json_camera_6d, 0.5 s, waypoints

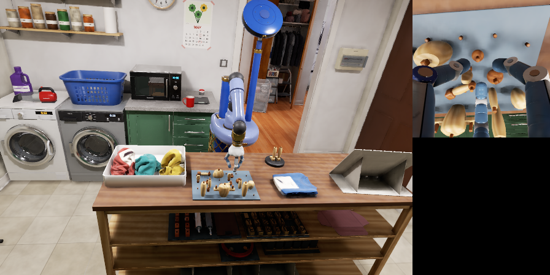R 162 173 1443, -6 90 44, 87 26 -41, 35, tips 0 -26 146, 22 13 146, -22 13 147. Base. Camera 860, 7 -90 -44
{"arm": {"position": [0.162, 0.173, 1.443], "rotation": [0.486, -0.358, 0.798, 0.872, 0.265, -0.412], "gripper": 0.035, "thumb": [0.000, -0.026, 0.146], "index": [0.022, 0.013, 0.146], "middle": [-0.022, 0.013, 0.147]}, "base": [0.000, 0.000, 0.000]}

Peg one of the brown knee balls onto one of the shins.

{"arm": {"position": [0.156, 0.174, 1.445], "rotation": [0.314, -0.401, 0.860, 0.947, 0.194, -0.256], "gripper": 0.035, "thumb": [0.000, -0.025, 0.146], "index": [0.022, 0.013, 0.146], "middle": [-0.022, 0.013, 0.146]}, "base": [0.000, 0.000, 0.000]}
